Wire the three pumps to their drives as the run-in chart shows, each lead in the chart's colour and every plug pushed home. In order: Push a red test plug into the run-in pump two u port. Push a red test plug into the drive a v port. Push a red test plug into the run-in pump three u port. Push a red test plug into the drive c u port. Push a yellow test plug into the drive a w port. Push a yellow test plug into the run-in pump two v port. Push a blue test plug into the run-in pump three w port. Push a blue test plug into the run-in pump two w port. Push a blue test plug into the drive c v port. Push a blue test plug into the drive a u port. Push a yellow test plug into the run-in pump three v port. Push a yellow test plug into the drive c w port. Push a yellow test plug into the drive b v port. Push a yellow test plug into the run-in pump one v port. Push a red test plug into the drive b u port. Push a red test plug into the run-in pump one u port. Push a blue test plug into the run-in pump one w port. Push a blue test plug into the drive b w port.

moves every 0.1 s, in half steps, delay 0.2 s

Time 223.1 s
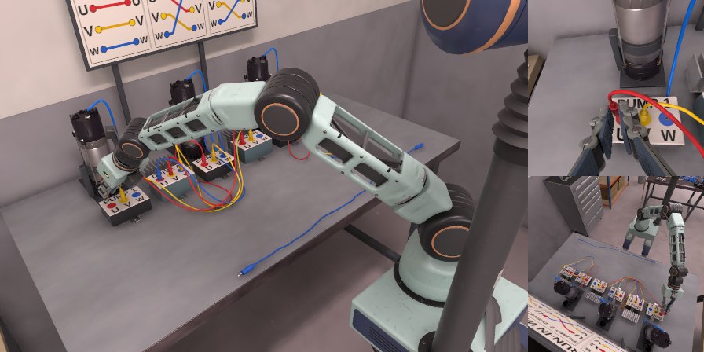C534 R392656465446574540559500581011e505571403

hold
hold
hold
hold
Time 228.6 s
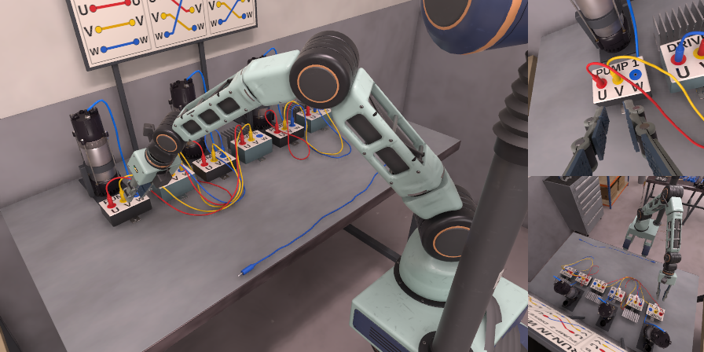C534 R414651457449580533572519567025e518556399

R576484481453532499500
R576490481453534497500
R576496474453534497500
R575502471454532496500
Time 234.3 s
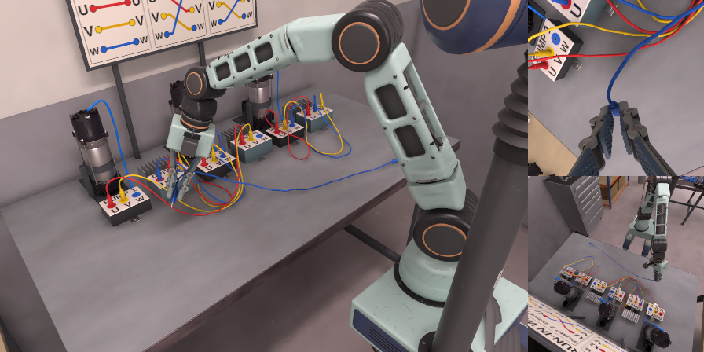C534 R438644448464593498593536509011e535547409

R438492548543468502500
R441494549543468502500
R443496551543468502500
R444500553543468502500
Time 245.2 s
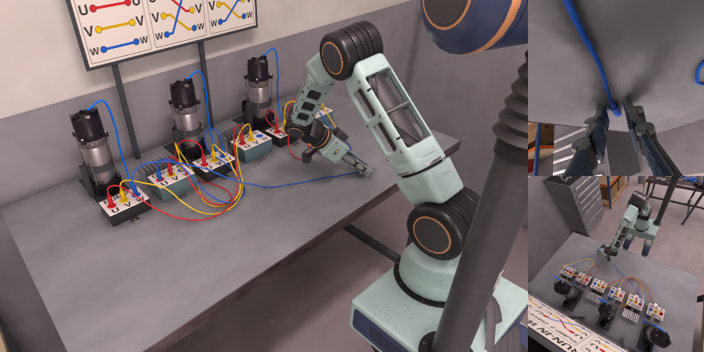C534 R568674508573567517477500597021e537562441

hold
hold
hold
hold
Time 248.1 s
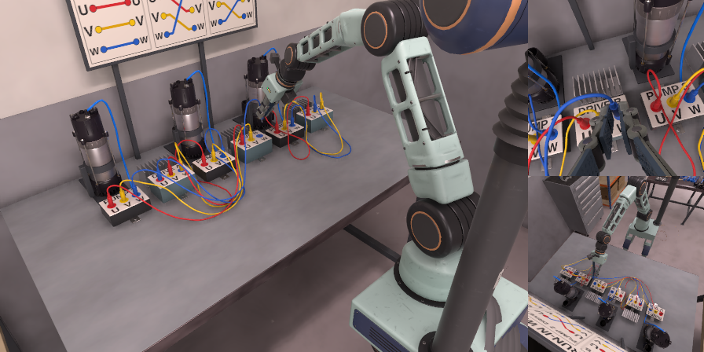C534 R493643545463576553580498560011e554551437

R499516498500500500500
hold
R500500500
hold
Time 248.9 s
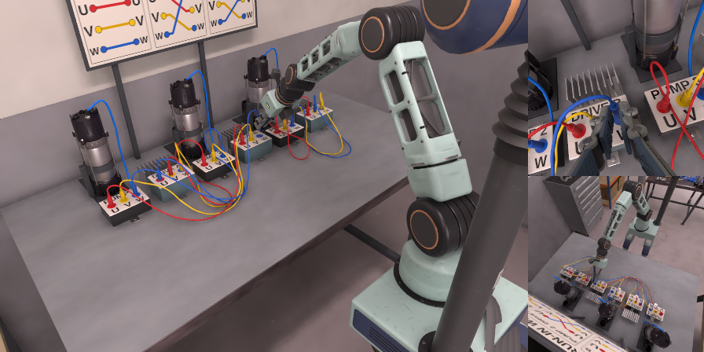C534 R492653546461574555581500558011e555555442

R500510500
R500510500
R500512500
R500512500
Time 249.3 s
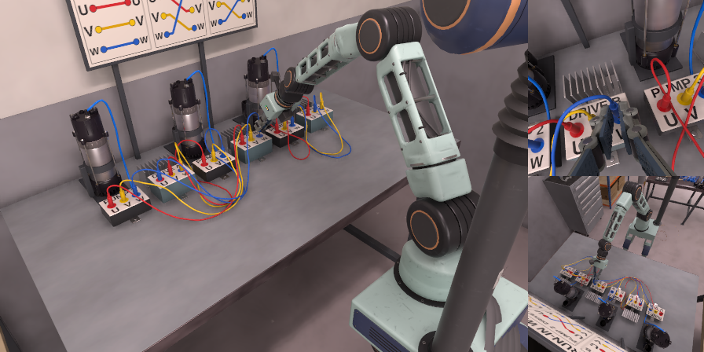C534 R491655546462574555581499558011e554556442

R500512500
R500514500500500500500
R502518499
R501520497
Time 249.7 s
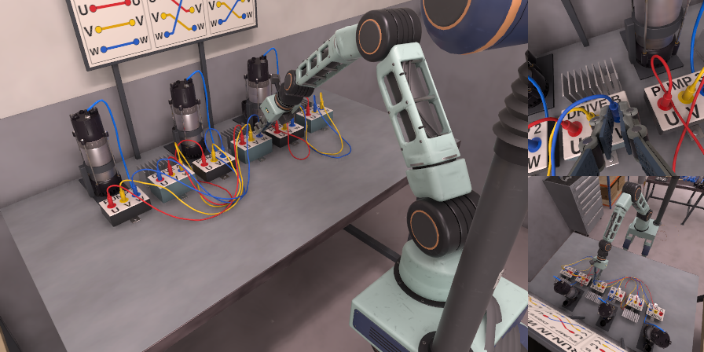C534 R491657546461574555581499558011e554556443

R501520497
R501522497
R501526497
R503530497
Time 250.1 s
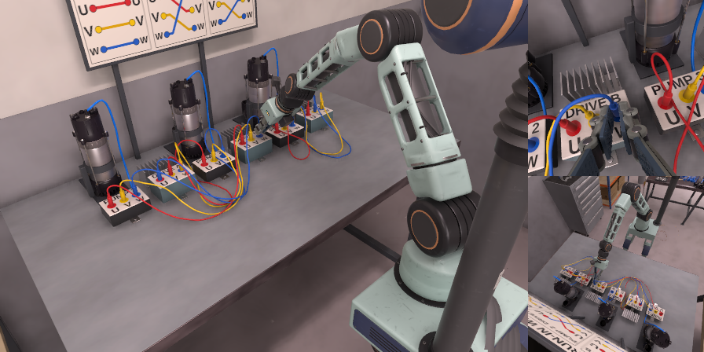C534 R492658546461573556581499558011e554557444

R503534495
R503534495
R502536493
R504540492
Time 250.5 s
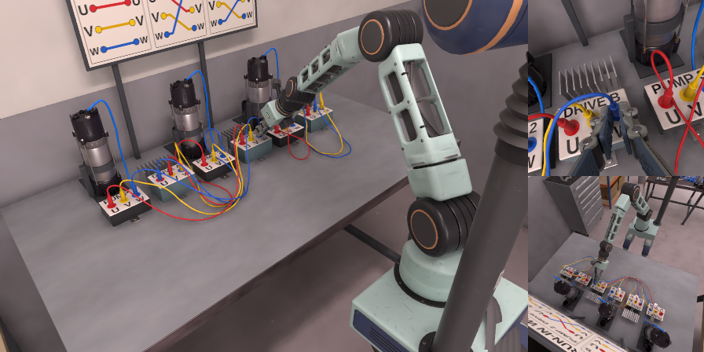C534 R492659546460572557582499558011e555557445

R504544492
R504550492
R503554491
R497506503497500499500
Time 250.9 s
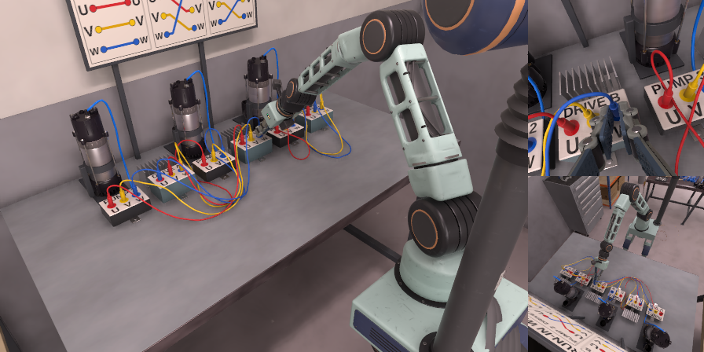C534 R492659546460571558582498558011e556557446

R497504503497500499500
hold
R499504503
hold
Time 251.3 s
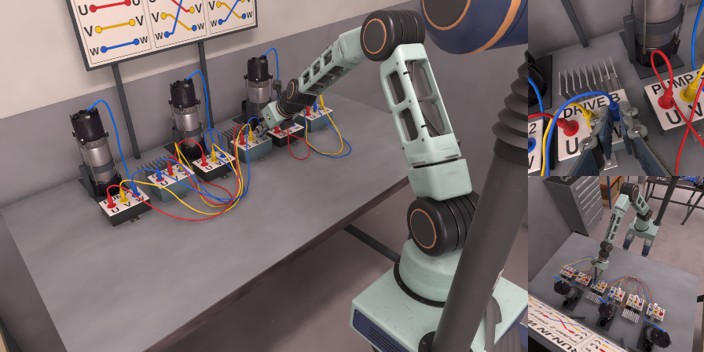C534 R492659546460571558582499558011e556557445

hold
R499508503
R499510503
hold
hold
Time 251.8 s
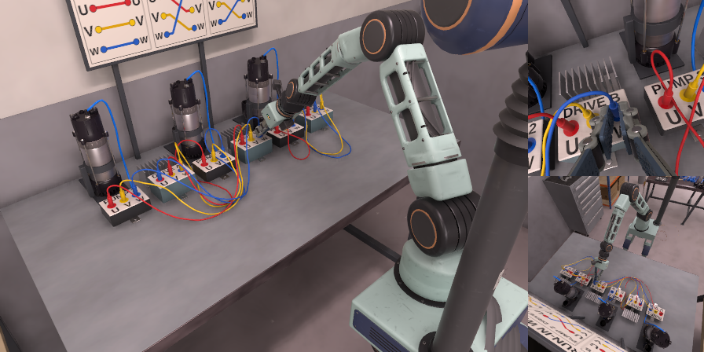C534 R492659546460571558582499558011e556557446

R499502503
hold
R498502501500500500500
hold
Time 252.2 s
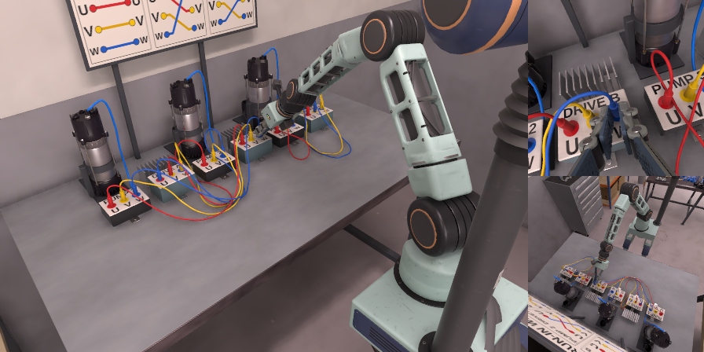C534 R491659546460571558582499558011e556557446

R500500500
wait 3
R500500500500500500511
hold
hold
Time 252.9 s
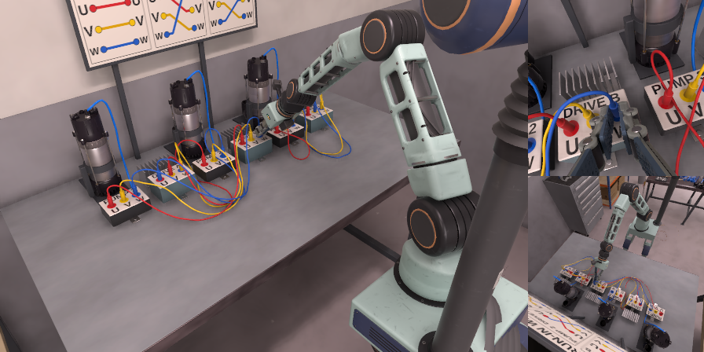C534 R492659546460571558582499558011e556557445

hold
R503498497
R514494480
R528482459
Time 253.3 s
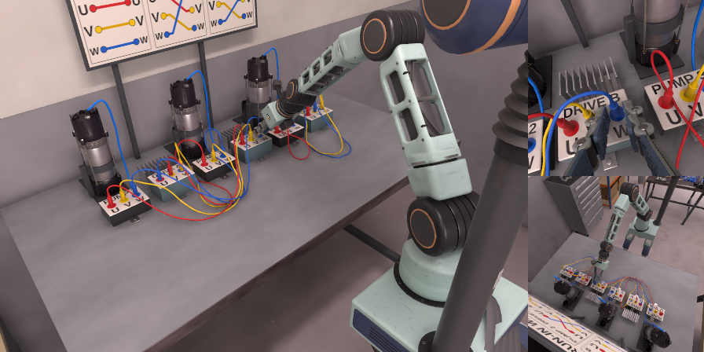C534 R492659546460571558582499558022e556557445

R543458439
R548434429
R549416431
R544410437
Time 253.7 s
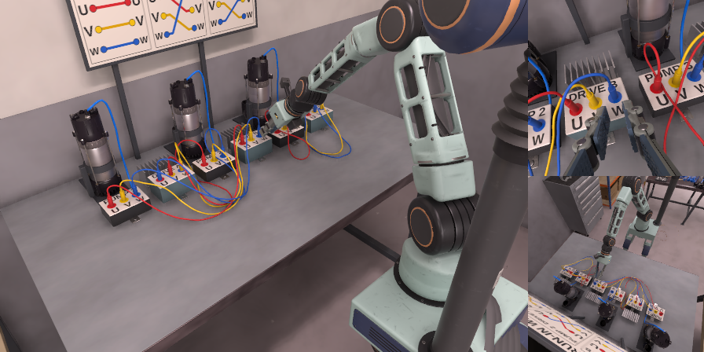C534 R498653536460570559582498558022e562551439

R541408440
R538408443
R531424454
R523446467
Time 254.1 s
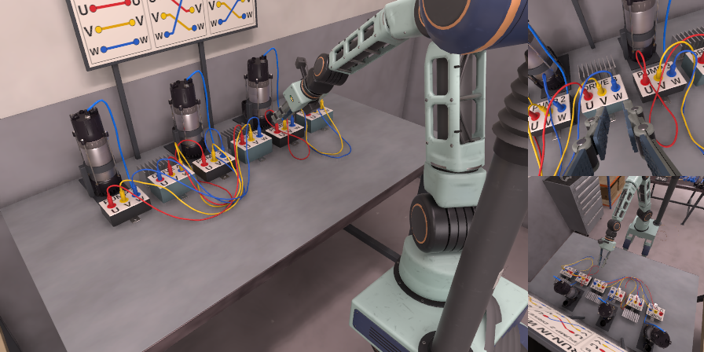C534 R508633523460570559582498558022e571539418

R511474484
hold
R500500500
hold
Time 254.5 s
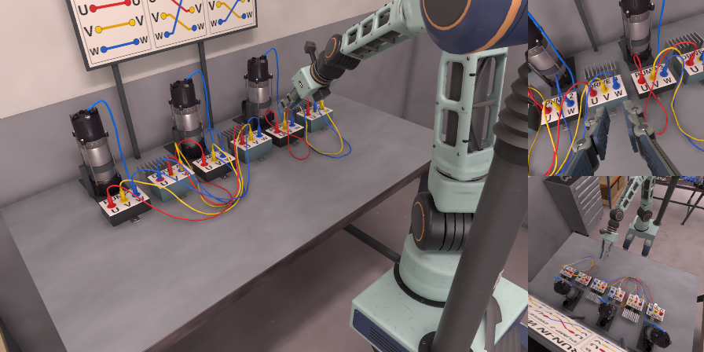C534 R512624516460570559582498558022e573536404

hold
hold
hold
hold
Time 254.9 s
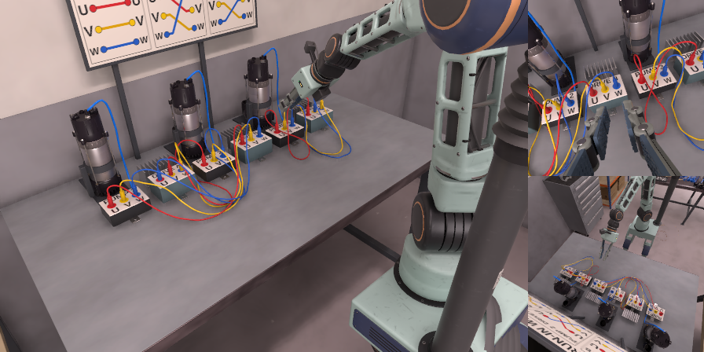C534 R512624517460571558582499558022e573536404

hold
hold
hold
hold
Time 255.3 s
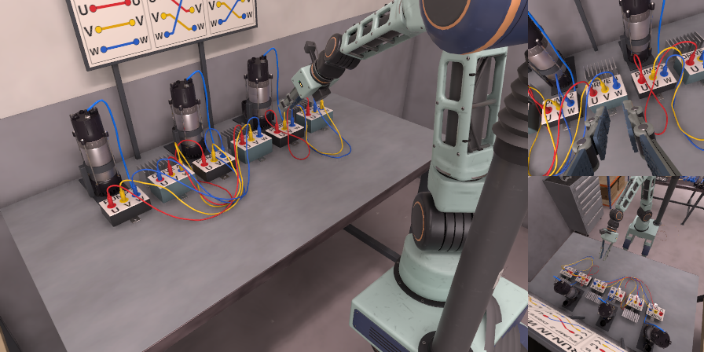C534 R512624517460571558582499558022e573536404

hold
hold
hold
hold
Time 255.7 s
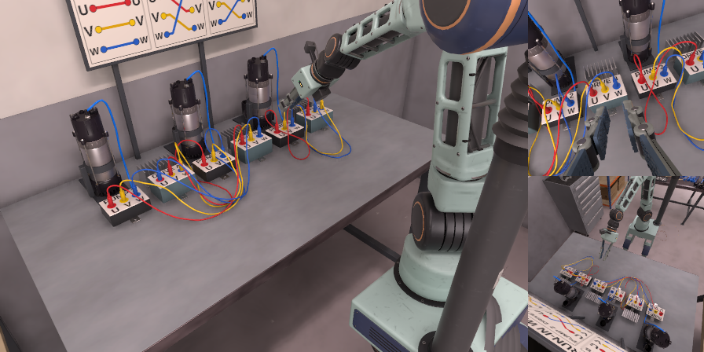C534 R512624517460571558582499558022e573536404

done
